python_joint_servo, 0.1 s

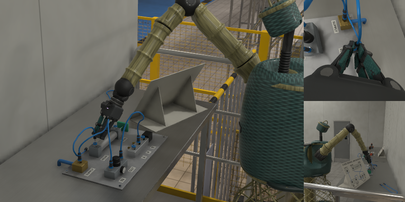R joints 137 10 26 107 -57 -8 22, 812 11 113, 44 36 -82, 63 -77 0, 13. Torso joints 637. Base. Camera 526 1764 1036, 3 -92 -40, -100 -5 3
arm.servo_j([2.391, 0.168, 0.455, 1.860, -0.988, -0.139, 0.389])
arm.gripper.move(0.013)
torso.move(0.637)
base.move(0.000, 0.000, 0.000)

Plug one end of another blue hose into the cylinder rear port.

arm.servo_j([2.385, 0.152, 0.438, 1.862, -0.988, -0.113, 0.395])
arm.gripper.move(0.000)
